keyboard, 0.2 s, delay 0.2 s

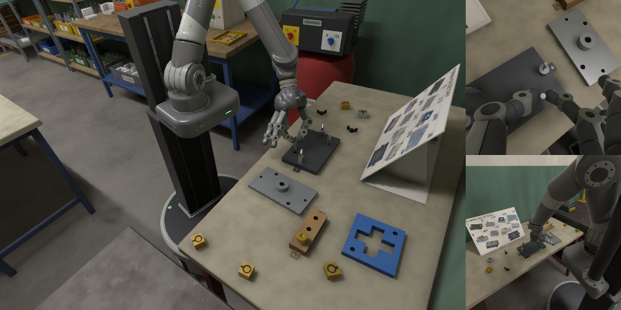R 162 636 791, 8 85 -51, -97 -6 -25, 6, tips 0 -17 175, 30 95 176, 0 12 177, -30 108 170. Base. Camera 725, -7 66 75, 99 10 0

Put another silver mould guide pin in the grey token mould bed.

> a1 f5 x6
